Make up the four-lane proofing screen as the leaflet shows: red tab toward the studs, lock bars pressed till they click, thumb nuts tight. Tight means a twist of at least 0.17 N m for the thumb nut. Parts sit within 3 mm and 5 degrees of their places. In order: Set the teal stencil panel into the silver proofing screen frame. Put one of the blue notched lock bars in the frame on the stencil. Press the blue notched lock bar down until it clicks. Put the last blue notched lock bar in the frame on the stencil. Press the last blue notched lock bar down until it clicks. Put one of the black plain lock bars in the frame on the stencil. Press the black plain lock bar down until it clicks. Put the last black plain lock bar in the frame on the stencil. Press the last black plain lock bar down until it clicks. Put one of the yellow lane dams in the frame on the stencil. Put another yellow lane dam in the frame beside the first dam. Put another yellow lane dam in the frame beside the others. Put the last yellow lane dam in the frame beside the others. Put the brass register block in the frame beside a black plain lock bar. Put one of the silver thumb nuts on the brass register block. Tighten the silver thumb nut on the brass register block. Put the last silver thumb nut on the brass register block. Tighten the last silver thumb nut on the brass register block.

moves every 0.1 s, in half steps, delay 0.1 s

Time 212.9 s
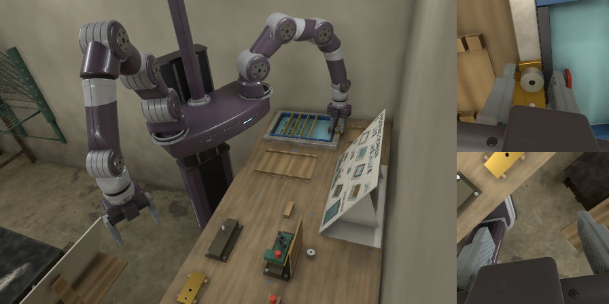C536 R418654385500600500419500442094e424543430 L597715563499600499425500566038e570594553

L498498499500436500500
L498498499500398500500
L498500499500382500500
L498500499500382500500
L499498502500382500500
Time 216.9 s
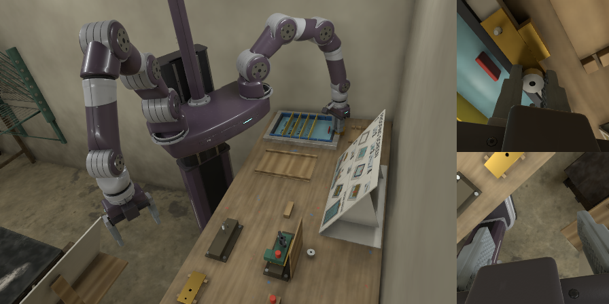C536 R418654385500600500419500442094e424543430 L597715563500600500533500405024e571594553

L498498499500580500500
L497498501500580500500
L497498501498578499500
L497498501498578499500
L500498500500578500500
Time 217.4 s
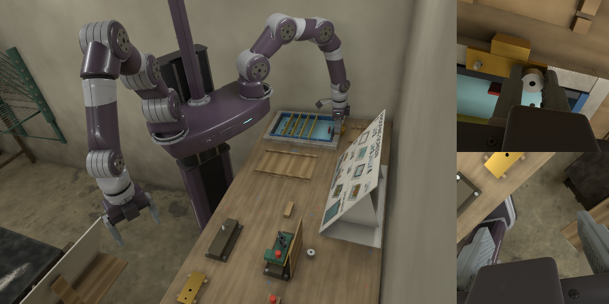C536 R418654385500600500419500442094e424543430 L597715563501600499460499409024e571594553

L500498500500578500500
L500498500500580500500
L500498500498580499500
L498498499498578499500
L497498501501578498500
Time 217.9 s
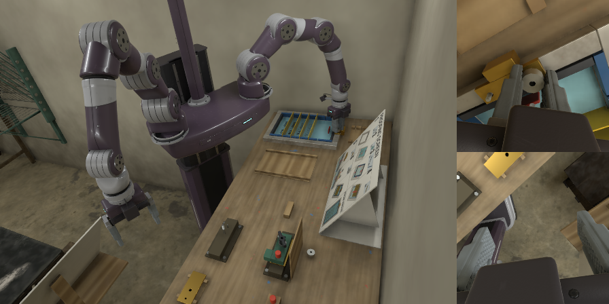C536 R418654385500600500419500442094e424543430 L597715563500600498408499461024e571594553

L497498501501578498500
L498498499500578500500
L498498499498578499500
L497498501498580499500
L499498502500578500500
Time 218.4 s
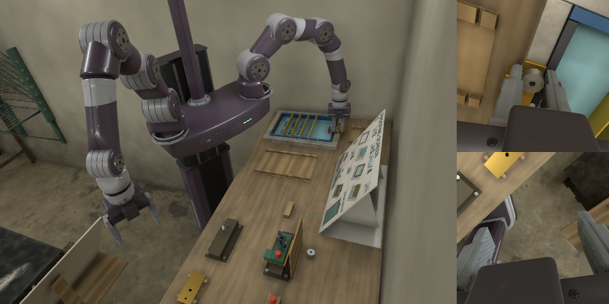C536 R418653385500600500419500442094e424543430 L597715563499600498406500533024e571594553

L499498502500566500500
L499498502500536500500
hold
hold
L499498502500500500514
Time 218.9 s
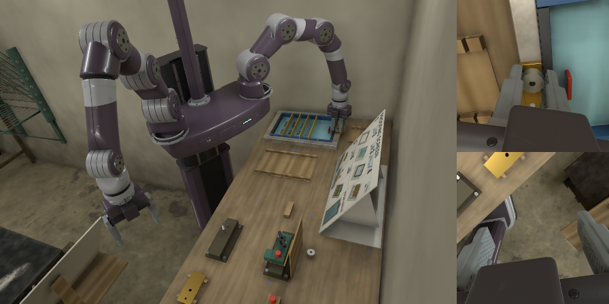C536 R418654385500600500419500442094e424543430 L597715563499600499425500566024e571594553

hold
hold
hold
hold
L498498499500482500500
L498498499500436500500
